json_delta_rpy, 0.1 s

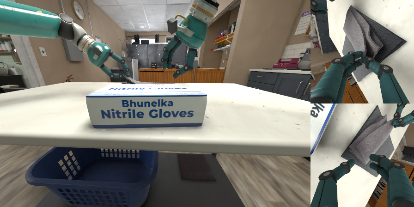R 572 -34 952, 43 36 -82, 63 53 57, 34, tips 0 -26 145, 12 25 147, -12 25 147. L 644 159 926, 27 -70 -67, -25 62 -75, 0, tips 0 5 146, 12 -6 147, -12 -4 148. Head 3 20. Camera 190 5 963, 94 5 -34, 5 -100 0

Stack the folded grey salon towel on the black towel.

{"right": {"position": {"x": 0.0, "y": -0.1, "z": 0.0}}, "left": {"position": {"x": 1.1, "y": -2.6, "z": 2.4}}}
